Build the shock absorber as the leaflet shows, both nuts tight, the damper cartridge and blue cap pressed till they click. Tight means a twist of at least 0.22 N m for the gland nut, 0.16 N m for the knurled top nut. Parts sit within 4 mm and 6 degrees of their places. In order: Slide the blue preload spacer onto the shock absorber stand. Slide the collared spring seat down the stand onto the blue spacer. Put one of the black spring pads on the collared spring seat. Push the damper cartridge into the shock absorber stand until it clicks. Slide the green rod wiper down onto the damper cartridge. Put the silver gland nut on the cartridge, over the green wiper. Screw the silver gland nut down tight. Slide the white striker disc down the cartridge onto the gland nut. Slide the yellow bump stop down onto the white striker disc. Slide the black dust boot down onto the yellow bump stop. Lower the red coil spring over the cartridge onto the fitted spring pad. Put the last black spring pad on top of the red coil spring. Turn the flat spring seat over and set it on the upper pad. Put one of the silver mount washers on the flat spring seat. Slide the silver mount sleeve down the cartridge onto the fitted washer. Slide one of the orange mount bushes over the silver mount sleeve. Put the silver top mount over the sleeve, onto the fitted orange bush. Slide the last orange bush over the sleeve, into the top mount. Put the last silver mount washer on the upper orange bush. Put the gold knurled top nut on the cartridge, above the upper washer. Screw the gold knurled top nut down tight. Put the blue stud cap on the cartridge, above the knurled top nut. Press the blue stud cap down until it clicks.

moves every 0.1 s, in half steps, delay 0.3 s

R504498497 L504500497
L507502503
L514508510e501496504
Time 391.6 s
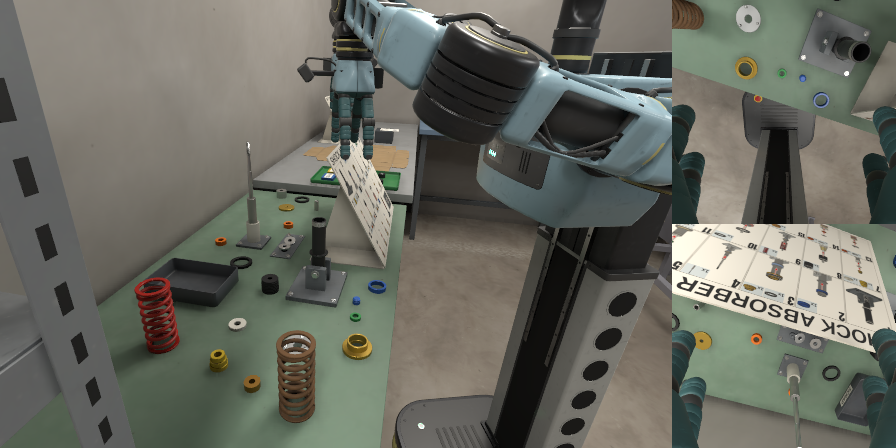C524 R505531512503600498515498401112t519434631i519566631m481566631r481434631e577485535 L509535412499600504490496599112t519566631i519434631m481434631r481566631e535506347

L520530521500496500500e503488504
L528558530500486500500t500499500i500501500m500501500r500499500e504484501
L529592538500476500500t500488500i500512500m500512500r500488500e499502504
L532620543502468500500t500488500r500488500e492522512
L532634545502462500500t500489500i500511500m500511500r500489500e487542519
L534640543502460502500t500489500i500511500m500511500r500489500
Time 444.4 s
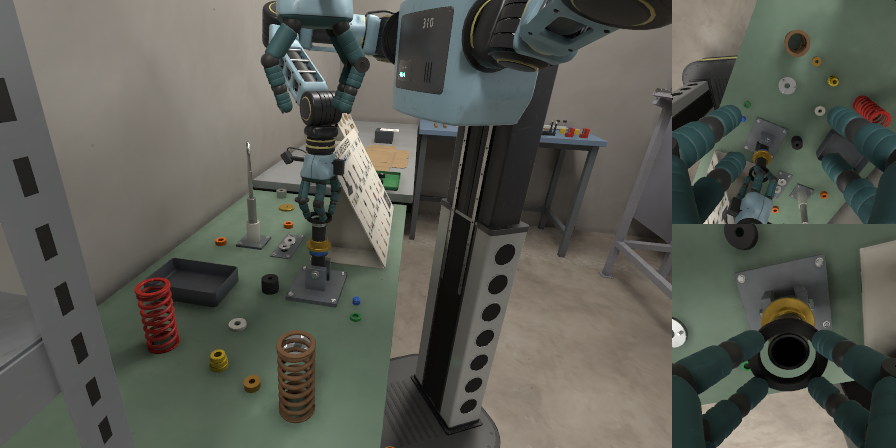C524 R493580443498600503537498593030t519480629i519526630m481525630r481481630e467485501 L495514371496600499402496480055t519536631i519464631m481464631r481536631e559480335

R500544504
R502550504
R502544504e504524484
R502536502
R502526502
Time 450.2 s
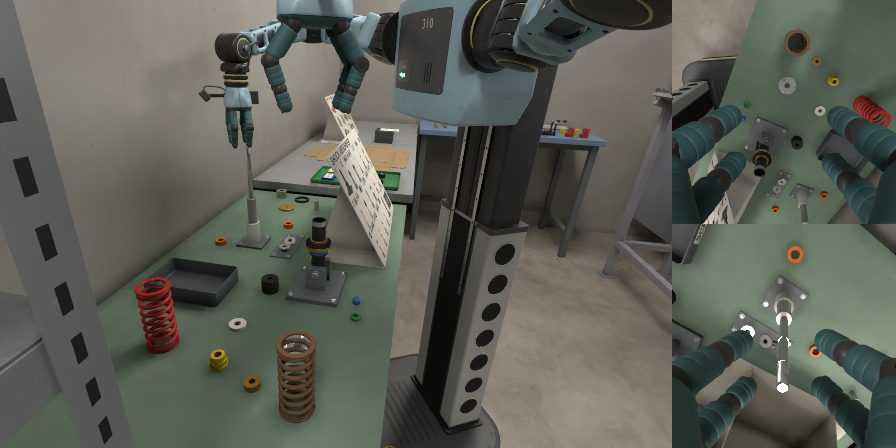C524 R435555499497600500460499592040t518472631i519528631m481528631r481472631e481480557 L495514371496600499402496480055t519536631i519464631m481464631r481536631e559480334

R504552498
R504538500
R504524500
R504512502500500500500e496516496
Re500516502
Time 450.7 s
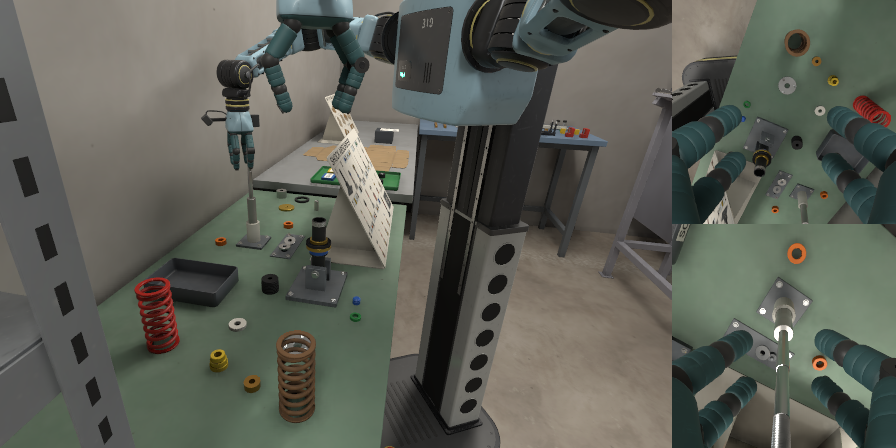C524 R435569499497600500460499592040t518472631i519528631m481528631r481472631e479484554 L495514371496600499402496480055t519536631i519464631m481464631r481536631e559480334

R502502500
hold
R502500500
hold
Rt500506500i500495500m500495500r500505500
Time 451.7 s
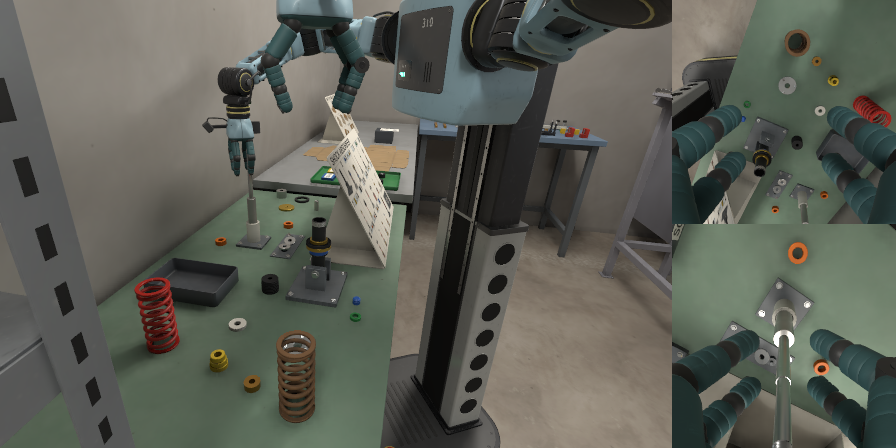C524 R435571499497600500460499592029t518478631i519524631m481523631r481477631e479486555 L495514371496600499402496480055t519536631i519464631m481464631r481536631e559480334

Rt500506500i500495500m500495500r500505500
Rt500506500i500495500m500495500r500505500
Rt500506500i500495500m500495500r500505500
Rt500506500i500495500m500495500r500505500
Rt500506500i500495500m500495500r500505500
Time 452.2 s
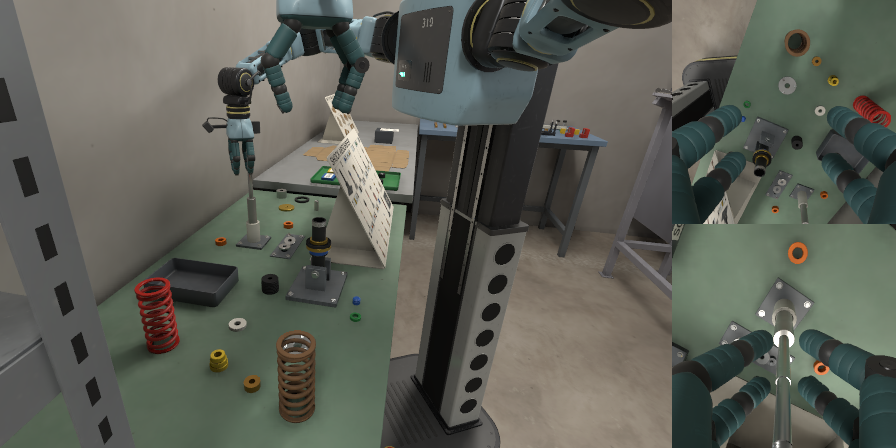C524 R435571499497600500460499592015t518486631i519517631m481517631r481483631e479486555 L495514371496600499402496480055t519536631i519464631m481464631r481536631e559480334

Rt500505500i500495500m500495500r500505500
Ri500495500m500498500r500499500
Ri500495500m500501500r500499500
Ri500494500
Rt500507497i500491496m500490496r500511496
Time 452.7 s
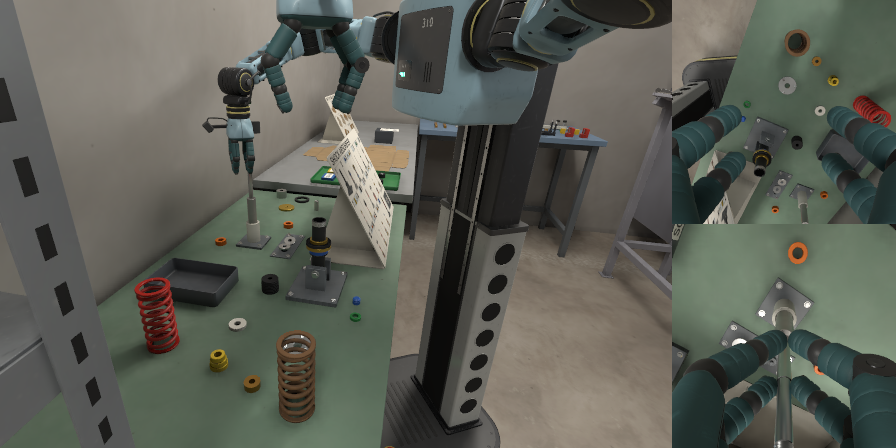C524 R435571499497600500460499592000t518495632i519510631m481512632r481488632e479486555 L495514371496600499402496480055t519536631i519464631m481464631r481536631e559480334

Rt500515492i500480488m500477489r500523489
R502498502t500523486i500470479m500467480r500533480
R504494502t500524484i500468476m500466477r500534477
R504488502
R502480500i500468477
R502470500
R502464498t501522486
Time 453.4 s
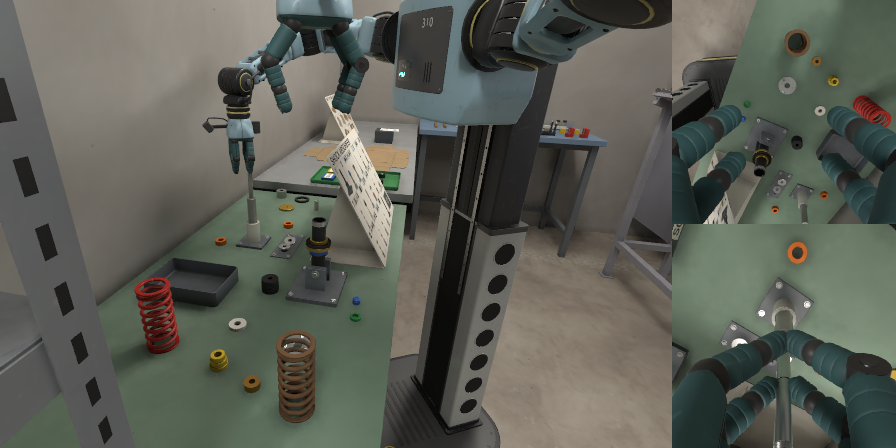C524 R435571499497600500460499592000t518497630i519507631m481509631r481490631e479486555 L495514371496600499402496480055t519536631i519464631m481464631r481536631e559480334

R502470498
hold
hold
hold
hold
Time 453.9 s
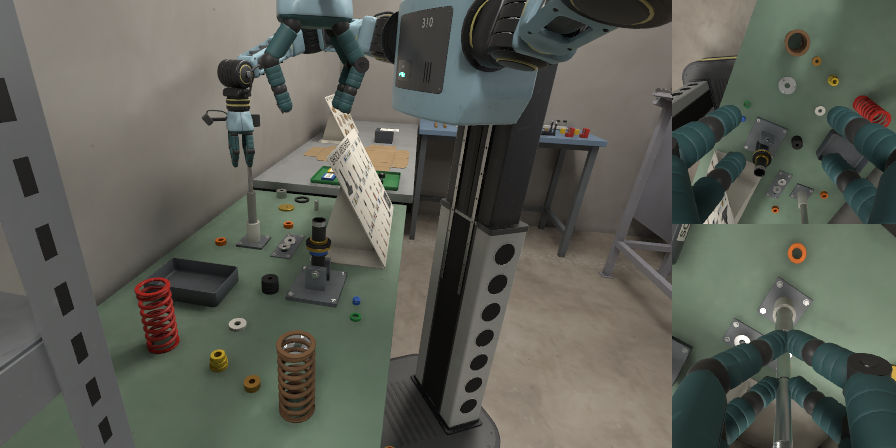C524 R435566499497600500460499592000t519497630i519507631m481509631r481490631e480485556 L495514371496600499402496480055t519536631i519464631m481464631r481536631e559480334

R504480502
R504458500
R504428500
R506404498
R508382496500502500500e514464510
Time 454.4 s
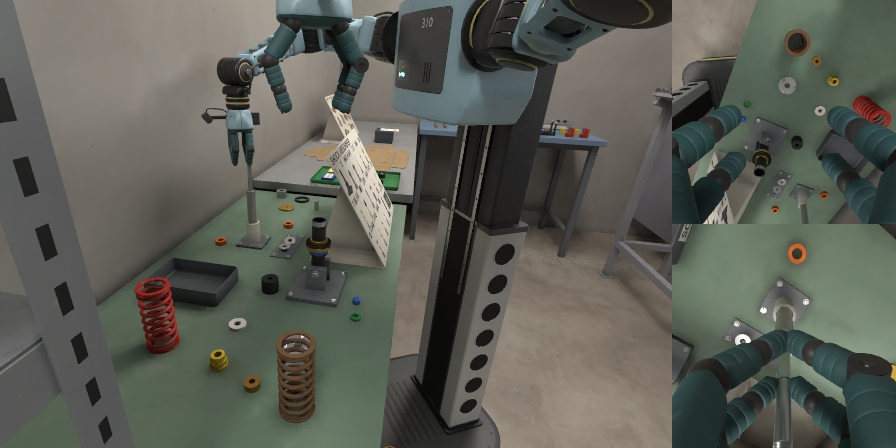C524 R435565499497600500460499592000t519497630i519507631m481509631r481490631e480485556 L495514371496600499402496480055t519536631i519464631m481464631r481536631e559480334

R512368492500504500500e510458502
R518362484500508500500
R524366476502510498500
R534376466502514498500
R542388456502516498500
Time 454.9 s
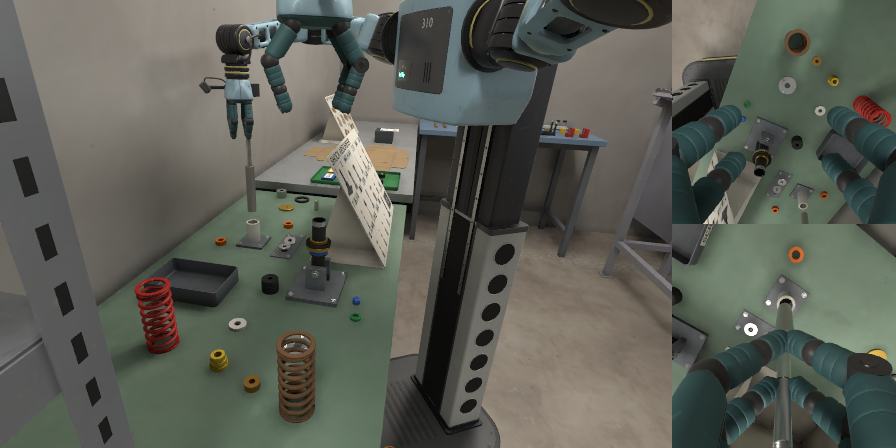C524 R436545498496600500461499592000t519497630i519507631m481509631r481490631e483480559 L495514371496600499402496480055t519536631i519464631m481464631r481536631e559480334

R554402444500520498500
R564416434500522498500
R576434422500524498500e484456458
R584450414500524498500e482452450
R592464406500526498500e480452442
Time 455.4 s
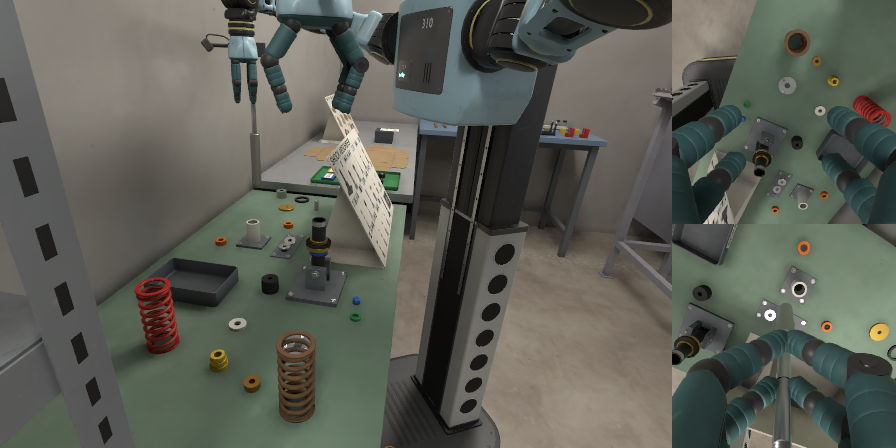C524 R445521489496600500473499596000t519497630i519507631m481509631r481490631e483471555 L495514371496600499402496480055t519536631i519464631m481464631r481536631e559480334

R598476400500526498500e478452432
R600488396500526498500e478454420
R602496392500524498500
R600498394500524498500
R598496400498524498500
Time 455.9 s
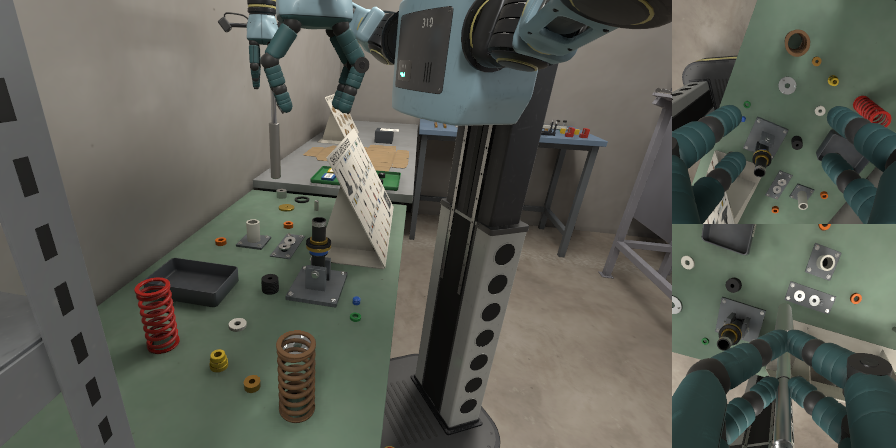C524 R460515473497600501487498599000t519497630i519507631m481509631r481490631e480463547 L495514371496600499402496480055t519536631i519464631m481464631r481536631e559480334

R590498410498522498500
R580504422498520498500
R564516438498516498500
R552524450498512498500
R538532466498510498500e498494456
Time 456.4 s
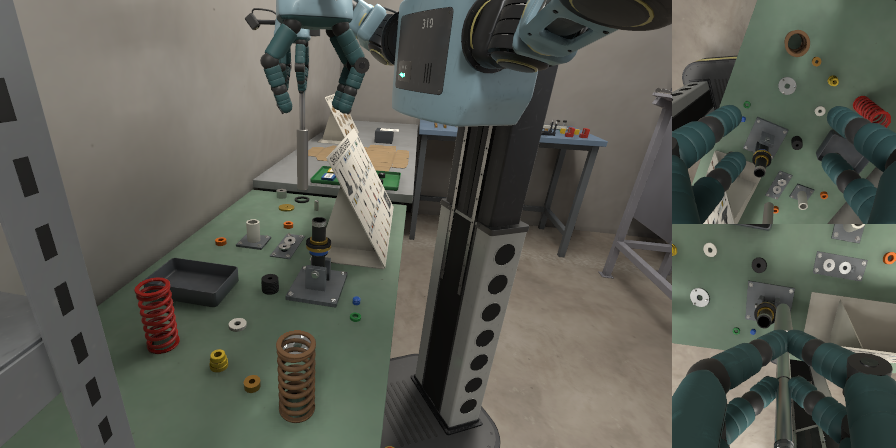C524 R478514454497600502503498600000t519497630i519507631m481509631r481490631e477455530 L495514371496600499402496480055t519536631i519464631m481464631r481536631e559480335

R526532478
R516524490
hold
hold
hold
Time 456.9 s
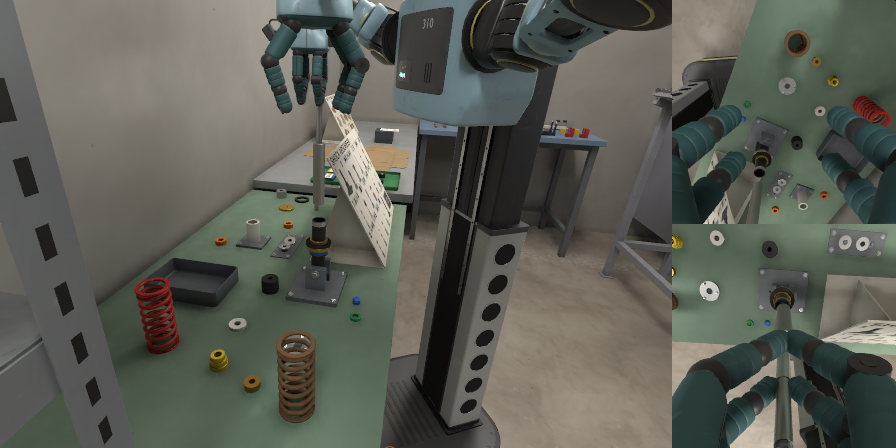C524 R487520445497600502511498599000t519497630i519507631m481509631r481490631e476453518 L495514371496600499402496480055t519536631i519464631m481464631r481536631e559480335

R502498502
hold
hold
hold
hold
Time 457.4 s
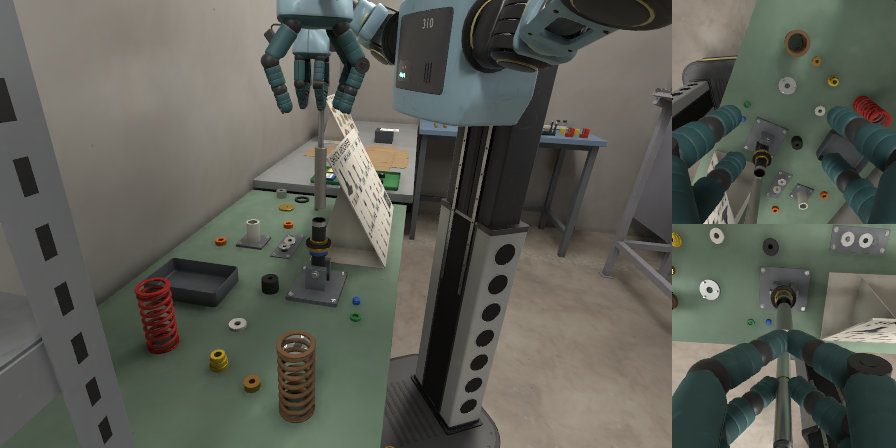C524 R487521445498600502511498599000t519497630i519507631m481509631r481490631e476453517 L495514371496600499402496480055t519536631i519464631m481464631r481536631e559480334

hold
hold
hold
hold
hold
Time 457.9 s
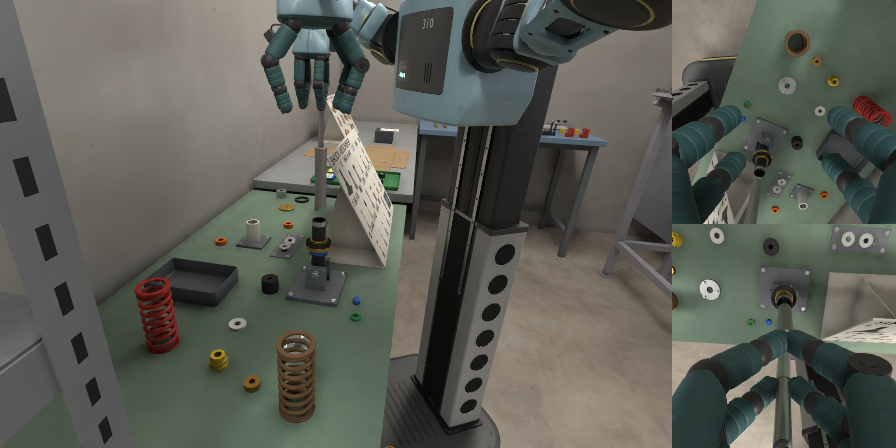C524 R487521444498600502511498599000t519497630i519507631m481509631r481490631e476453517 L495514371496600499402496480055t519536631i519464631m481464631r481536631e559480334

hold
hold
hold
hold
hold
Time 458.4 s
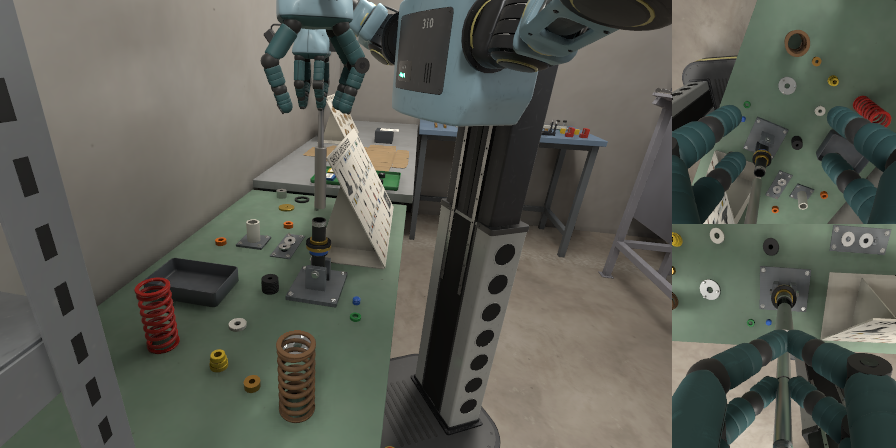C524 R487521444498600502511498599000t519497630i519507631m481509631r481490631e476453517 L495514371496600499402496480055t519536631i519464631m481464631r481536631e559480334

hold
hold
hold
hold
R500506504
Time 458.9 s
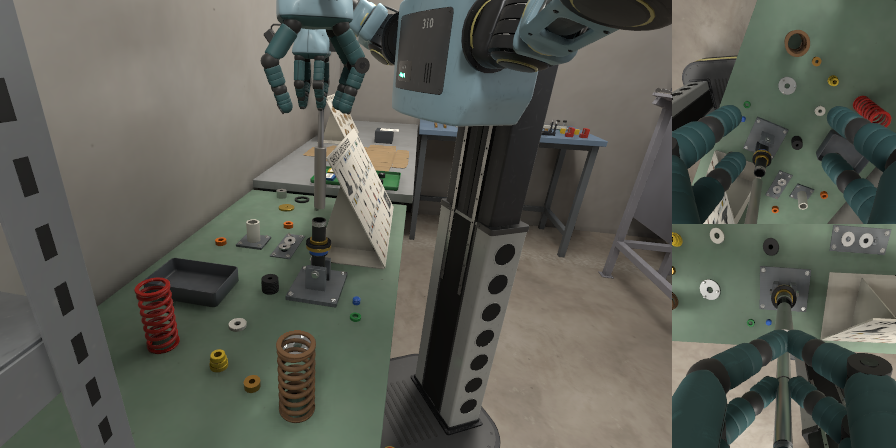C524 R487521444498600502511498599000t519497630i519507631m481509631r481490631e476453517 L495514371496600499402496480055t519536631i519464631m481464631r481536631e559480334

R500514504
R500522504
R500524504
R500524504
R500522504
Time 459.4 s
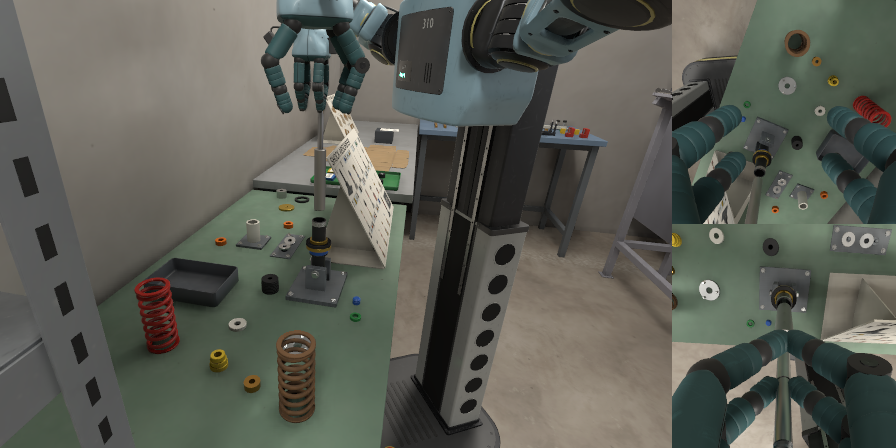C524 R487523445498600502511498599000t519497630i519507631m481509631r481490631e475454517 L495514371496600499402496480055t519536631i519464631m481464631r481536631e559480334

R502518504
R502512504
R502508504
R502506504
R502506502
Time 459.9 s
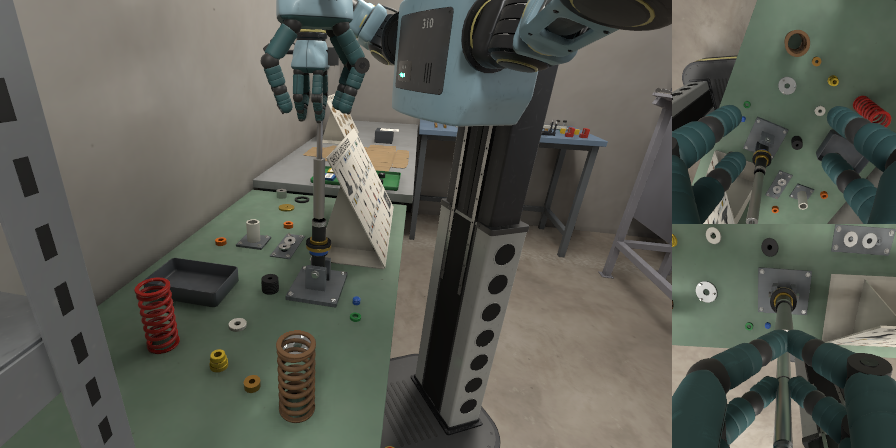C524 R487528445498600502511498599000t519497630i519507631m481509631r481490631e474455516 L495514371496600499402496480055t519536631i519464631m481464631r481536631e559480334

R502506502
hold
hold
hold
hold
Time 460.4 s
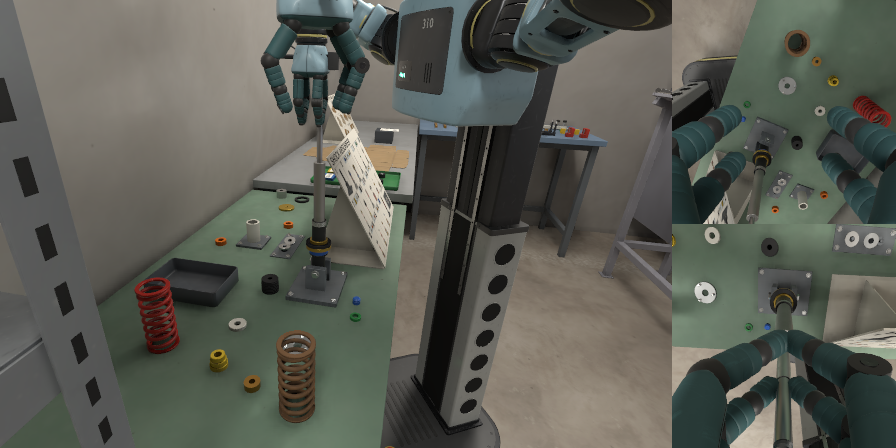C524 R487529445498600502511498599000t519497630i519507631m481509631r481490631e474456516 L495514371496600499402496480055t519536631i519464631m481464631r481536631e559480334

R502514504
R502532504
R500560504
R500580504
R500596504
R500602502e484536470
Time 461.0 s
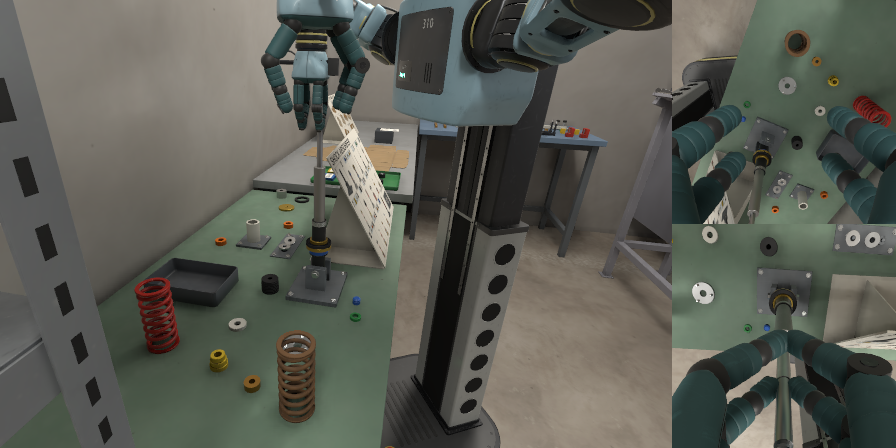C524 R487533445498600502511498599000t519497630i519507631m481509631r481490631e474457515 L495514371496600499402496480055t519536631i519464631m481464631r481536631e559480334

R502596504498500500500
R502586504
R502568506
R500550504
R500534504
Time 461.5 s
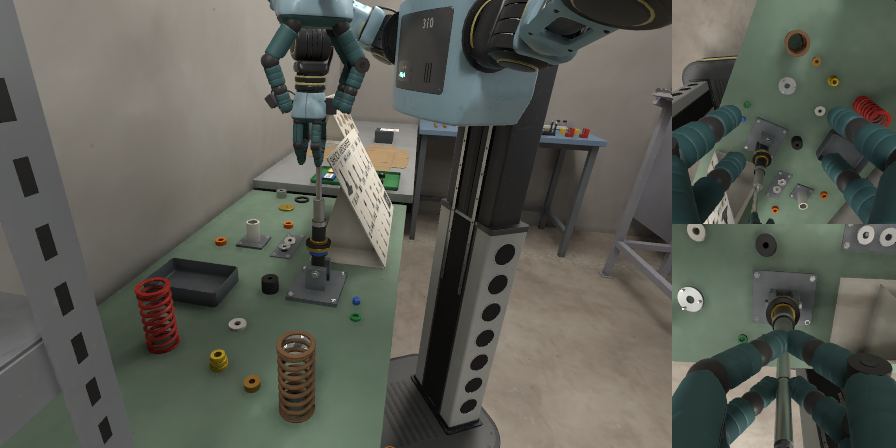C524 R487551445498600502511498599000t519497630i519507631m481509631r481490631e470463510 L495514371496600499402496480055t519536631i519464631m481464631r481536631e559480334

R500522504
R500518504
R500516504
hold
R500508504
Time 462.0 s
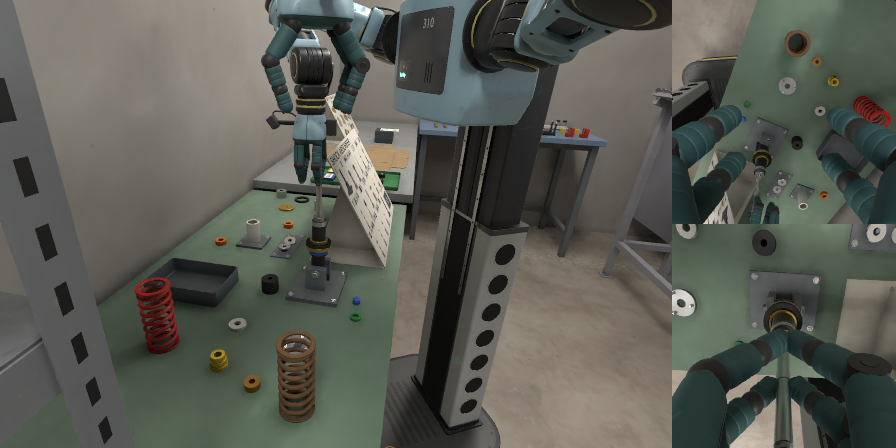C524 R487560445498600502511498599000t519497630i519507631m481509631r481490631e469468508 L495514371496600499402496480055t519536631i519464631m481464631r481536631e559480335

hold
hold
R498502504
R498496504
R498494504
R498494504
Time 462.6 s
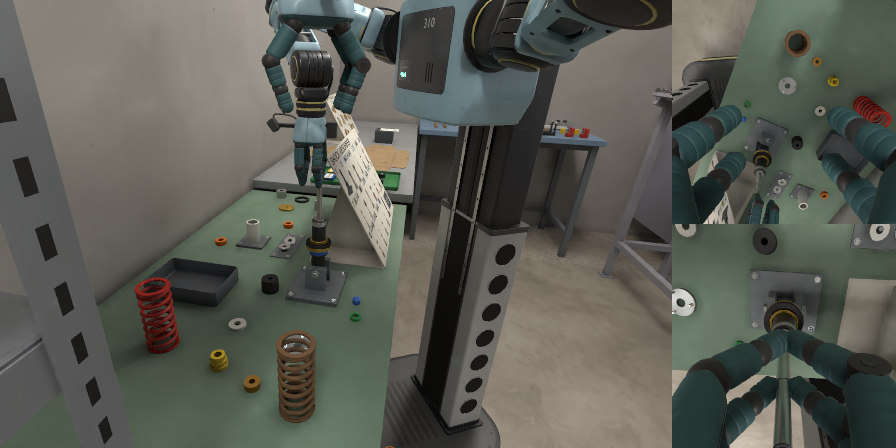C524 R487561445499600501511499599000t519497630i519507631m481509630r481490631e469469507 L495514371496600499402496480055t519536631i519464631m481464631r481536631e559480335

R498494504
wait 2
R498498504
R498500504t500522486i500469477m500468478r500533478
R498502504t500513491i500478485m500477486r500524486
Rt500495498i500498496m500496496r500505496
Rt500482500i500513500m500511500r500490500
R498500504t500483502i500515502m500513501r500488501
Rt500487502m500514502r500488501
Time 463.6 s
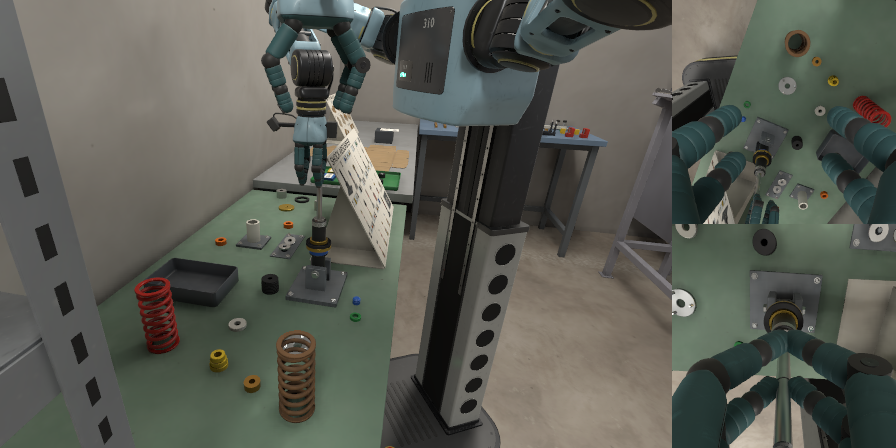C524 R487561445498600502511499599000t519497630i519507631m481509630r481490631e469469507 L495514371496600499402496480055t519536631i519464631m481464631r481536631e559480335

Ri500507501m500507501r500494501
Rm500502500r500498500
hold
Rm500499500r500501500
hold
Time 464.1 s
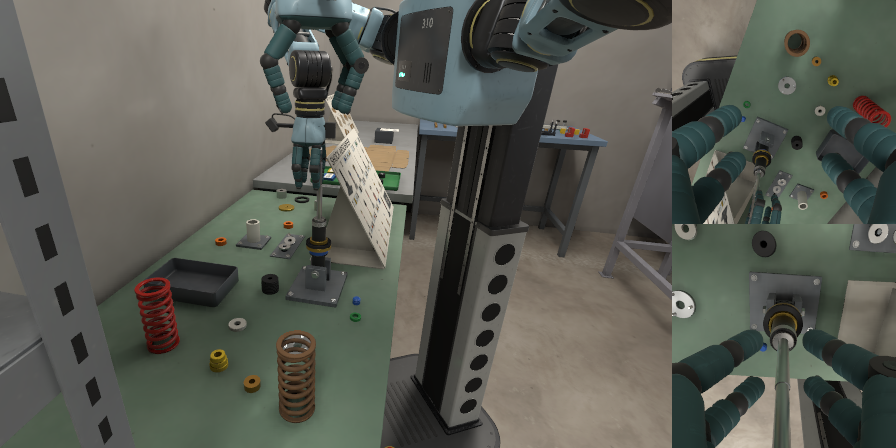C524 R487561445498600502511499599027t519478631i519521631m481523631r481477631e469469507 L495514371496600499402496480055t519536631i519464631m481464631r481536631e559480334

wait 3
R502500504
hold
hold
Lt500502500i500498500m500498500r500502500
Lt500509502i500491502m500491502r500509502
Lt500516502i500480502m500480502r500520502
Lt500522500i500474500m500475500r500526500
